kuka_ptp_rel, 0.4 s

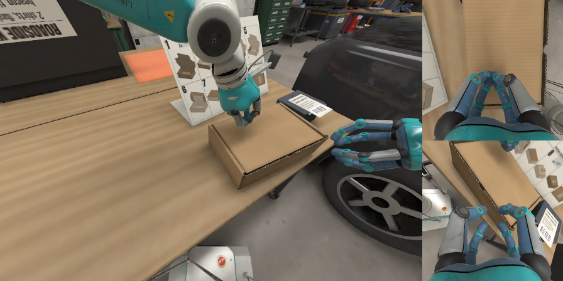R joints 23 83 -68 123 64 -6 96, 344 -277 916, 44 63 -64, 71 -68 -19, 32, tips 0 -22 123, 22 0 123, 0 23 124, -23 0 123. L joints 81 15 -95 83 -111 43 -18, 434 -90 918, 18 -40 -90, -39 -87 30, 0, tips 0 5 124, 6 0 123, 0 -5 123, -5 0 123. Torso joints 556. Base. Head 0 48. Camera 154 -1 1148, 67 0 -74, 0 -100 0

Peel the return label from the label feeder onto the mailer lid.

R: PTP_REL {A1 19.06, A2 3.51, A3 -26.24, A4 -10.67, A5 -6.81, A6 20.52, A7 24.30}
R: GRIP(31.9)
L: PTP_REL {A1 -5.78, A2 11.83, A3 3.31, A4 12.61, A5 -17.82, A6 -8.90, A7 8.50}
SET_torso({t1 -0.9})
